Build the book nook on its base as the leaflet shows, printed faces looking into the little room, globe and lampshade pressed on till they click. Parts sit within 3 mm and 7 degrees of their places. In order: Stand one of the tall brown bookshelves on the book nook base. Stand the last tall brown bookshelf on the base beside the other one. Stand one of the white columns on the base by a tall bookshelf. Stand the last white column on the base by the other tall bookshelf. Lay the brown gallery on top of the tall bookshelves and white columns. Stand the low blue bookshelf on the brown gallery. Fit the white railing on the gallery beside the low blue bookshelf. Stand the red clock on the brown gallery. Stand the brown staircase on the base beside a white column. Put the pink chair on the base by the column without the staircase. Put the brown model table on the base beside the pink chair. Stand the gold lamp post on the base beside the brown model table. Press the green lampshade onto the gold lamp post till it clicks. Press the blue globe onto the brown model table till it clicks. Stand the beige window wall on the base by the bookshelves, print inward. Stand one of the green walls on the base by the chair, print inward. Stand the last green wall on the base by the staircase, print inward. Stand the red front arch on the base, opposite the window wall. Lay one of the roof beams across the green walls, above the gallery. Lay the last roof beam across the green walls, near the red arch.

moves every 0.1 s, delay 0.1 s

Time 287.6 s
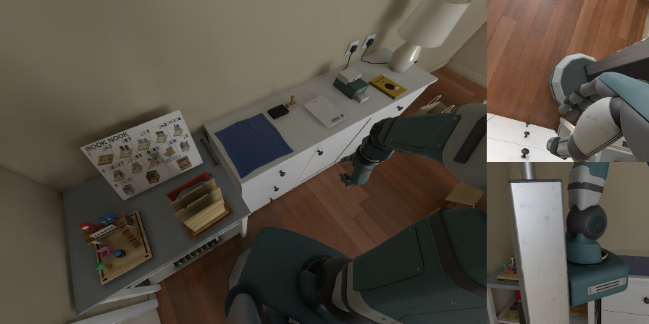C559 R588645333491580560511560421037t515521624i524573626m507573625e557529262 E524560

B500500419
B500500421
B500500423
B500500425
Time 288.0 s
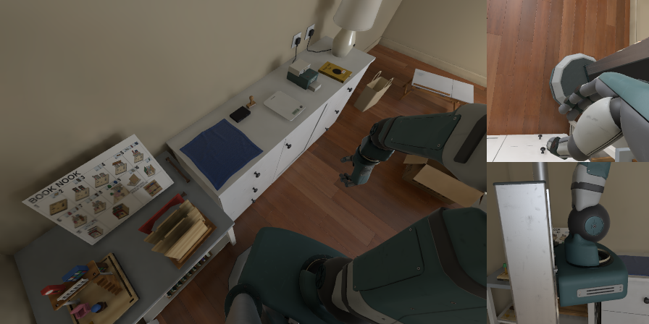C559 R587645333491580560511560421037t515521624i524573626m507573625e557529262 E524560

B500500429
B500500433
B500500438
B500500442
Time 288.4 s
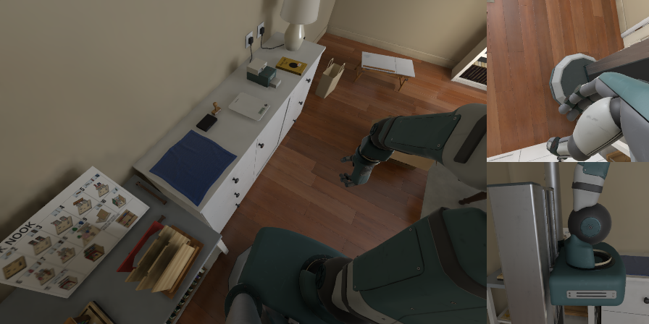C559 R587645333491580560511560421037t515521624i524573626m507573625e557529262 E524560

B500500446
B500500451
B500500457
B500500463
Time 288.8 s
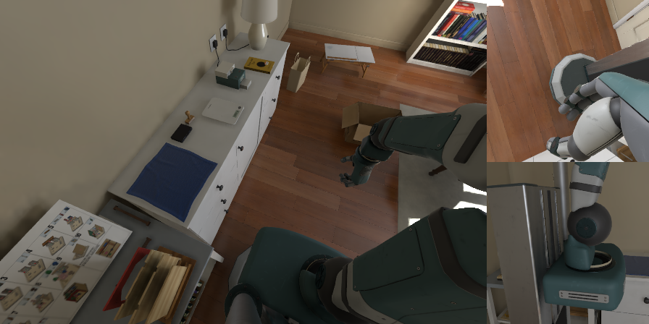C559 R587645333491580560511560421037t515521624i524573626m507573625e557529262 E524560

R499500500 B500500469
B500500475
R500499500500499500500 B500500482
R500499500 B500500488
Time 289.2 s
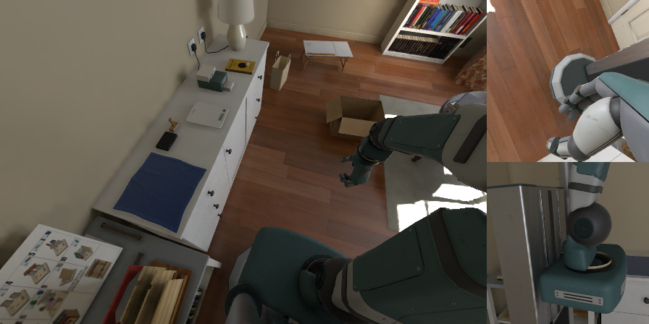C559 R587645333491580560512560421037t515521624i524573626m507573625e557529262 E524560

R499500501 B500500494
B496500498
R500500500 B486500500
B474500501
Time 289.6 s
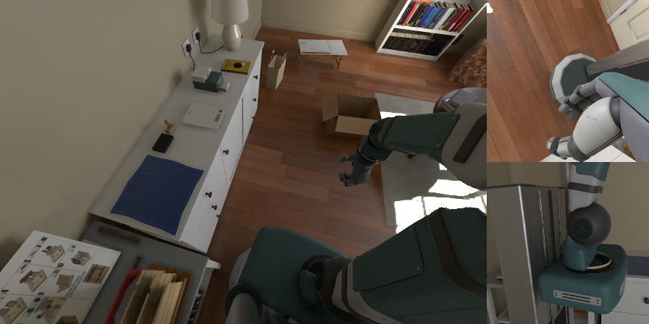C559 R587645333491580559512560421037t515521624i524573626m507573625e558529261 E524560

B463500501
B453500501
B445500500
B439500500
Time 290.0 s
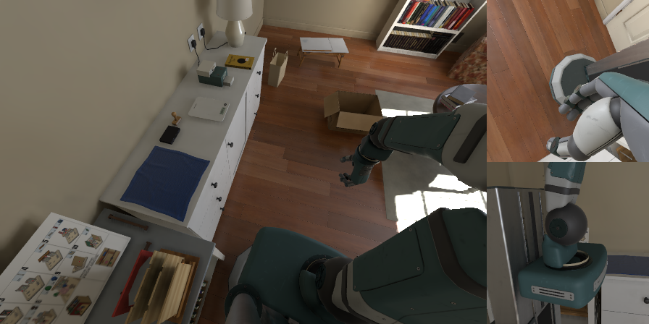C559 R587645333491580559512560421037t515521624i524573626m507573625e559529264 E524560

B436500500
B436500501
B438500500
B443500500
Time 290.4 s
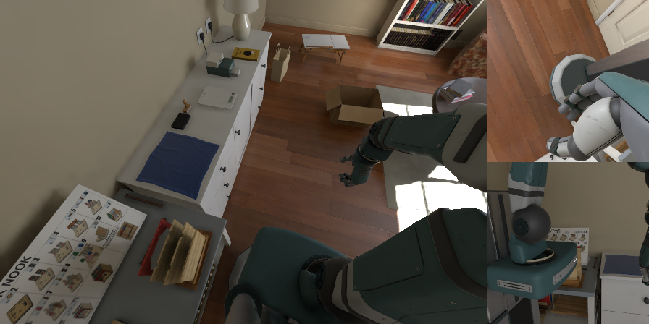C559 R587645333491580559512560421037t515521624i524573626m507573625e559529265 E524560

B450500500
B459500500
B470500500
B482500500
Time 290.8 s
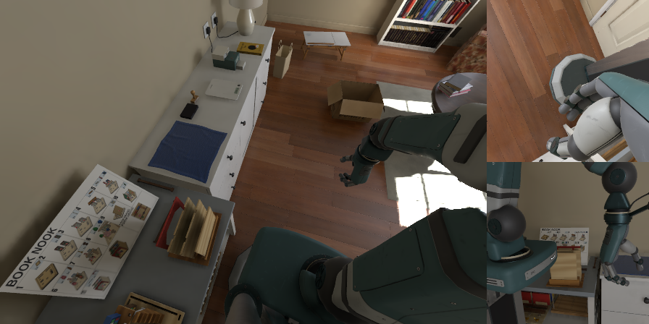C559 R587644333491580560512560421037t515521624i524573626m507573625e559529264 E524560

B494500501
B500500504
B501500510
B500500517
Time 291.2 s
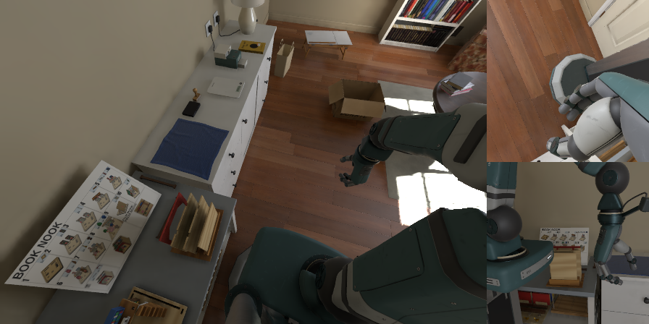C559 R587645333491580559512560421037t515521624i524573626m507573625e558529261 E524560

B500500524
B500500529
B500500535
R499500500 B500500541
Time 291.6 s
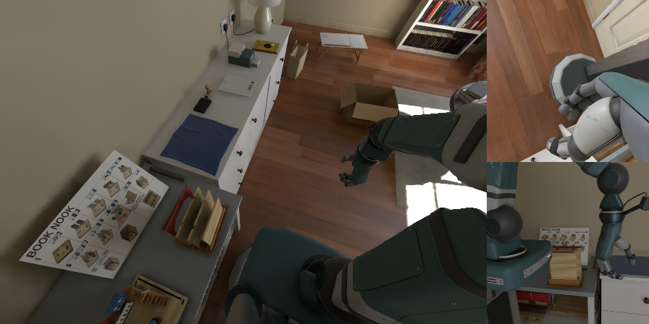C559 R587645333491580559512560421037t515521624i524573626m507573625e558529261 E524560

B500500546
B500500551
B500500556
B500500561
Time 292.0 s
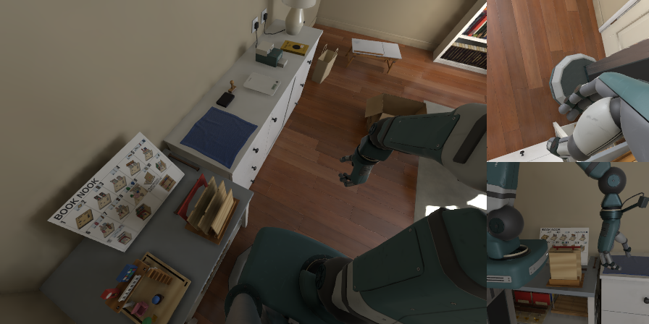C559 R587645333491580559512560421037t515521624i524573626m507573625e558529261 E524560

B500500565
B500500569
B500500572
R500500500 B500500576
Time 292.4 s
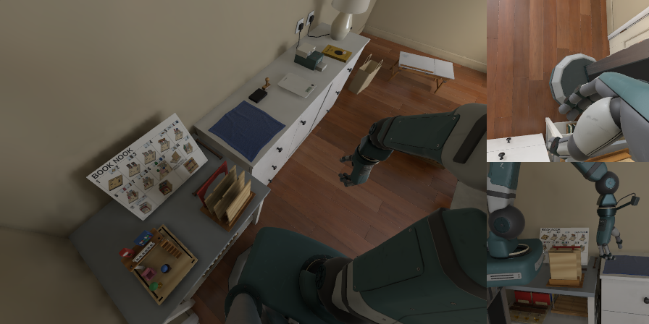C559 R587645333491580559512560421037t515521624i524573626m507573625e558529261 E524560

B500500579
B500500580
B500500582
R500500500 B500500583
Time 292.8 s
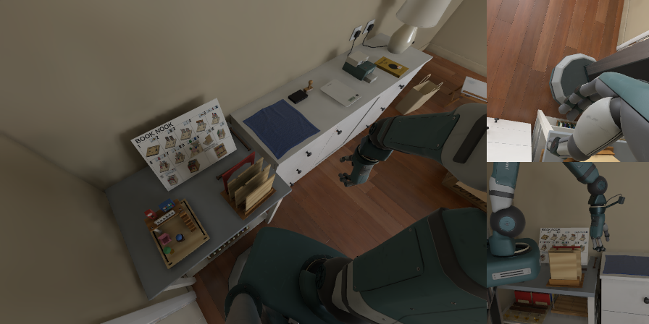C559 R587645333491580559512560421037t515521624i524573626m507573625e559529261 E524560

B500500584
B500500584
B500500585
B500500584
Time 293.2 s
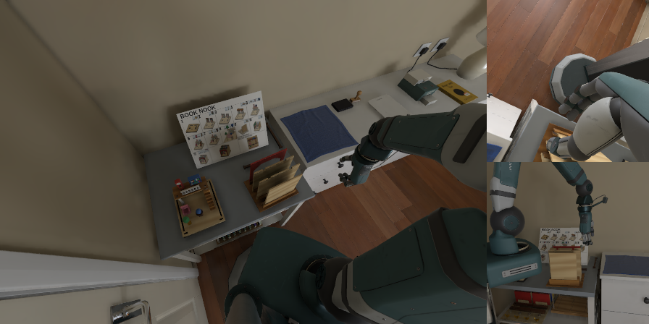C559 R587645333491580559512560421037t515521624i524573626m507573625e559529261 E524560

B500500582
B500500581
B500500579
B500500576
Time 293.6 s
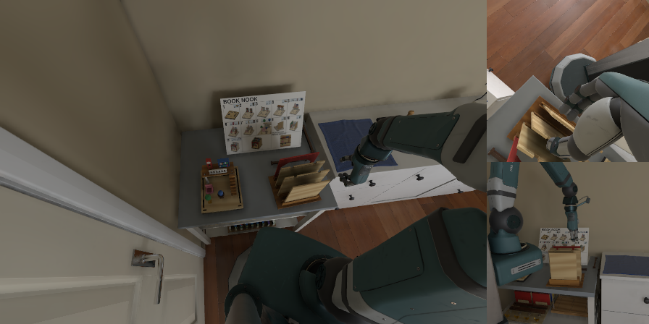C559 R587645333491580559512560421037t515521624i524573626m507573625e559529261 E524560

B500500573
B500500569
B500500566
B500500562
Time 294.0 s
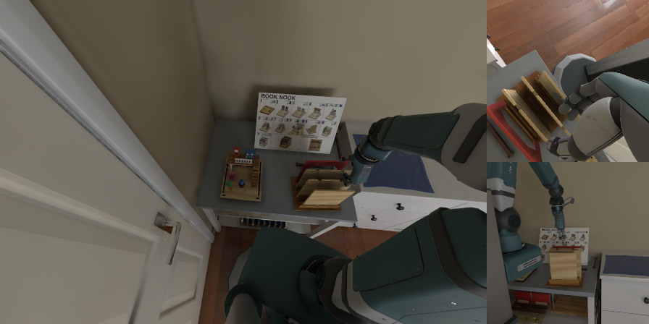C559 R587645333491580559512560421037t515521624i524573626m507573625e558529261 E524560

B500500557
B500500552
B500500546
B500500541
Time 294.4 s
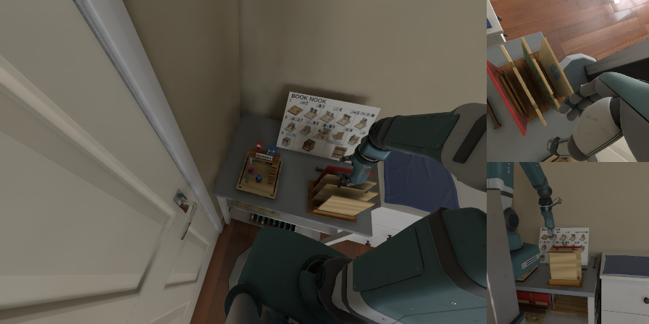C559 R587645333491580559512560421037t515521624i524573626m507573625e558529261 E524560

B500500536
R501500500 B500500530
B500500524
B500500518
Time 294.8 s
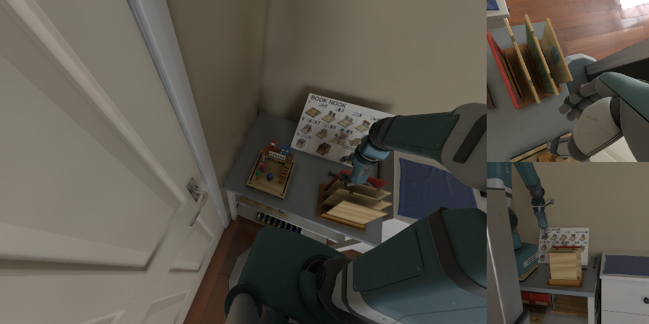C559 R587645333491580559512560421037t515521624i524573626m507573625e558529261 E524560

R501500499 B500500512
hold
hold
hold
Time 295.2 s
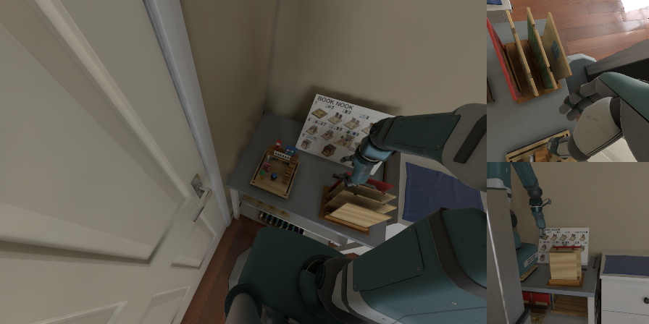C559 R587645333491580559512560421037t515521624i524573626m507573625e558529262 E524560

B500500500 E494500
E473500
E442501
E412503
E396504
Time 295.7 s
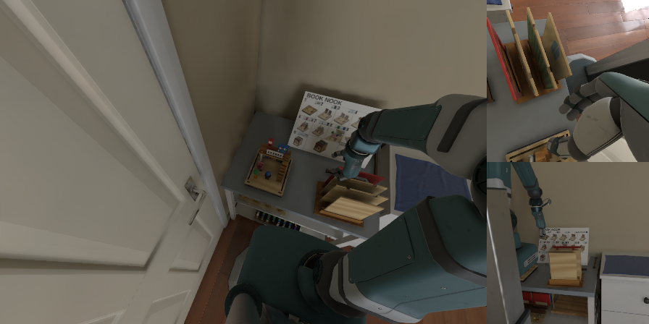C559 R577645341485580558520560423037t515521624i524573626m507573625e555529267 E518560

E400504
E424502
hold
hold
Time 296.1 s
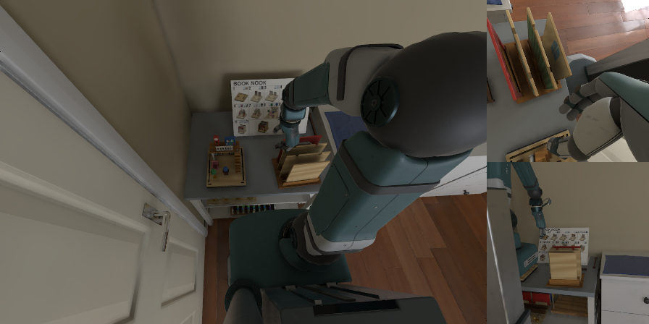C560 R528644364463580547550560437037t515521624i524573626m507573625e538529287 E494561

hold
hold
hold
hold
hold
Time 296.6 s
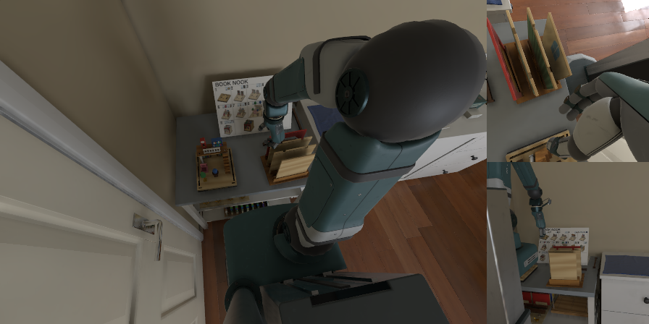C560 R520644365460580545554560441037t515521624i524573626m507573625e535529290 E490561

Rt503501500i500503500m500501500
Rt525511499i501519500m500511502
Rt546533487i502542493m500539501
Rt549553471i503559478m499560492
Rt526564457i501546477m498559482
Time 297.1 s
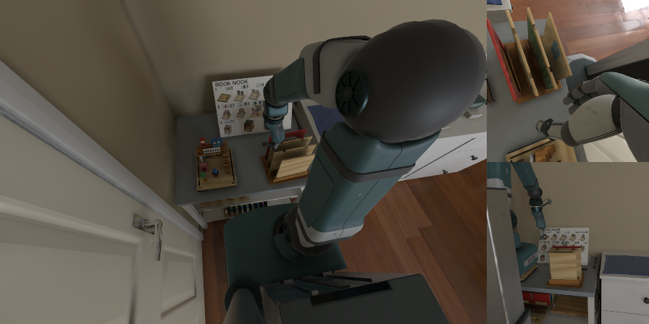C560 R520644365460580545554560441046t550539620i525602624m507597629e535529290 E490561

Rt497556459i501528480m498538481
Rt484536473i500513488m498517487
Rt489513490i500502498m499510491
Rt496502499i499485510m500498501
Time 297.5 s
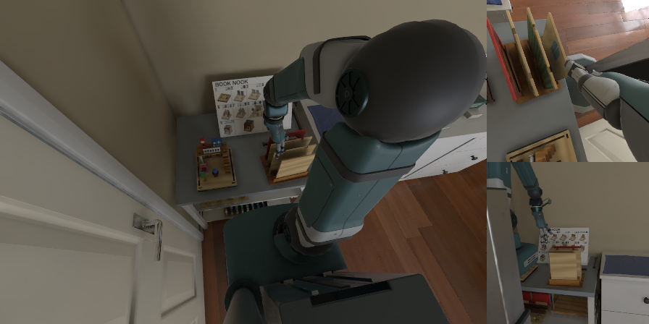C560 R520644365460580545554560441027t560602574i527641599m505646609e535529290 E490561

Rt503496503i497461514m500473512
Rt505494505i497452507m500447511
Rt506495504i498459497m500444499
Ri499476491
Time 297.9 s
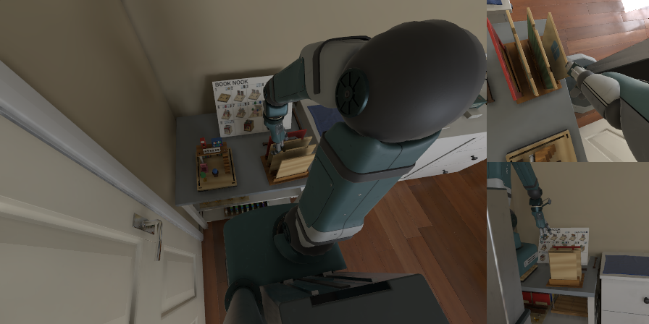C560 R520644365460580545554560441000t562599578i524597612m504609620e535529290 E490561

Ri500489494
Rt500499501m500496498
Rt500499501
Rt499499501i500494495m500493495
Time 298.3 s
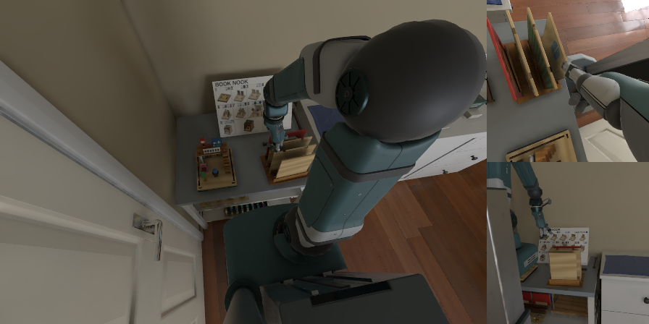C560 R520644365460580545554560441000t565596579i523580605m505585612e535529290 E490561

Ri500493495m500492494
Rt499500500i499493496m500492495
Rt497502499i499494497m500493497
Rt496502499i499494496m500493496
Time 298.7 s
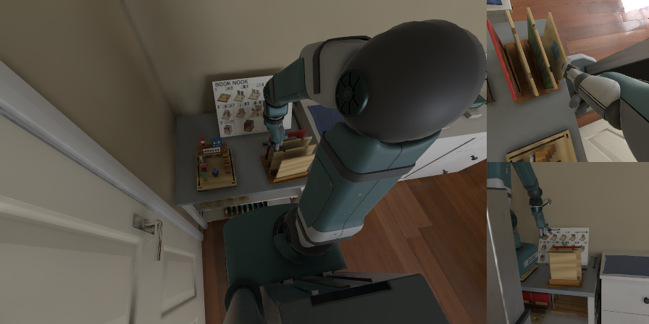C560 R520644365460580545554560441000t564596580i523573600m505576606e535529290 E490561

Rt501499500i500498500m500497500
hold
hold
hold
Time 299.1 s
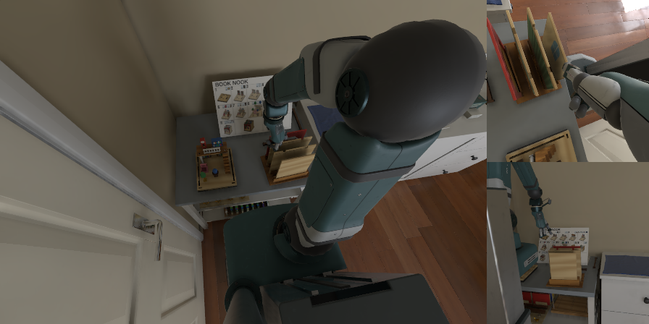C560 R520644365460580545554560441000t564596580i523570599m505572605e535529290 E490561

Rt505492505
Rt502494503
Rt505492503
Rt521478505
Rt521479505
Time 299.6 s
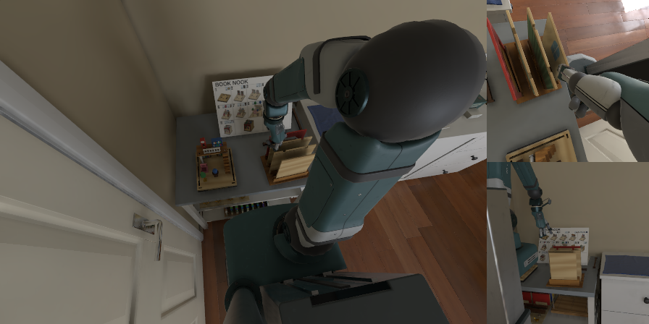C560 R520644365460580545554560441000t567589583i523570600m505572605e535529290 E490561

Rt520477504
Rt513477503
Rt509479504
Rt505480505
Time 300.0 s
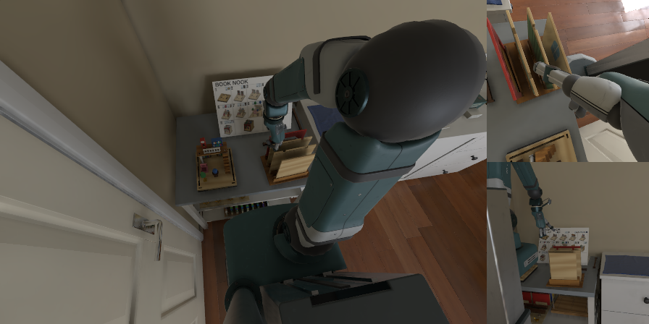C560 R520644365460580545554560441000t591563588i523570600m505572605e535529290 E490561

Rt503481504
Rt500482506
Rt499481505
R502500500t499480503
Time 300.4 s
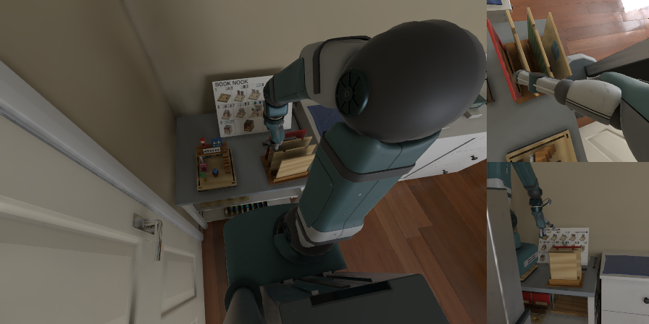C560 R520644365460580545554560441017t596539594i523570600m505572605e535529290 E490561

R510500498500503500500t497481504
R521501496500507500500t499482501
R533507495500511500500t499481499
R542515494500514500500t496480500
